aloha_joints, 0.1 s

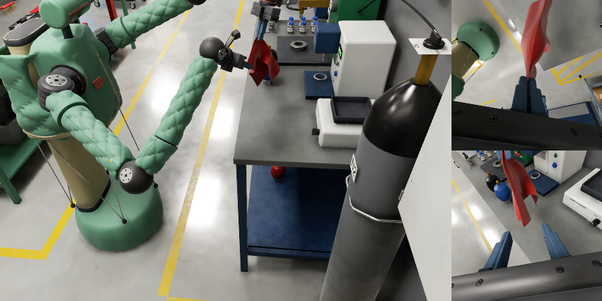R joints 70 39 -37 105 86 -78 -4, 829 -141 1189, 41 70 -59, 87 -50 0, 50. L joints 114 14 -94 58 128 -103 95, 888 -25 1251, -23 -22 -95, 71 -71 -1, 3. Torso joints 557. Camera 953 -1377 1813, -13 75 -65, 99 13 -5
[1.998, 0.251, -1.639, 1.018, 2.227, -1.801, 1.656, 0.02, 1.225, 0.687, -0.638, 1.827, 1.505, -1.367, -0.075, 0.45, 0.557]

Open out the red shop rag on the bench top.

[1.998, 0.252, -1.639, 1.018, 2.227, -1.801, 1.657, 0.00, 1.225, 0.687, -0.638, 1.827, 1.505, -1.367, -0.074, 0.45, 0.557]
